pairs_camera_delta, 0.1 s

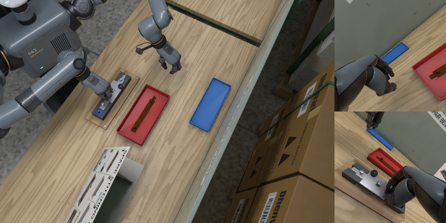R -280 -87 1163, -4 37 93, 88 46 -15, 15, tips 17 30 123, 25 62 125, 6 61 124, -14 43 56. L 8 -191 1170, -3 37 93, -88 -45 15, 17, tips 17 -30 124, 25 -63 124, 6 -64 125, -13 -40 67. Base. Camera 1140, 3 -37 -93

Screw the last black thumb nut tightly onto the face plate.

R: position x=+0 y=-1 z=+1 rotation rx=+0.0 ry=+0.1 rz=+0.1 grip=-15 thumb thumb_x=+2 thumb_y=+19 thumb_z=-6 index index_x=-1 index_y=-10 index_z=-3 middle middle_x=+0 middle_y=-9 middle_z=-4 ring ring_x=+0 ring_y=+0 ring_z=+0 | L: position x=+0 y=+0 z=+0 grip=-1 thumb thumb_x=+0 thumb_y=+0 thumb_z=+0 index index_x=+0 index_y=-1 index_z=+0 middle middle_x=+0 middle_y=+0 middle_z=+0 ring ring_x=+0 ring_y=+0 ring_z=+0 | base forward=+0 left=+0 turn_left=+0.0
